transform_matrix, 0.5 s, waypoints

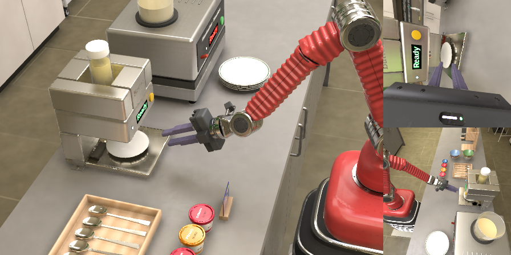R 664 137 94, 90 -3 -44, -44 2 -90, 27. Camera 123 1417 1288, 26 -72 -64, -95 -30 -5
matrix: -0.037 -0.437 0.899 0.664 -0.999 0.021 -0.031 0.137 -0.005 -0.899 -0.437 0.094; gripper: 0.027

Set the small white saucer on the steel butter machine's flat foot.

matrix: -0.039 -0.442 0.896 0.625 -0.999 0.018 -0.035 0.140 -0.001 -0.897 -0.442 0.126; gripper: 0.060
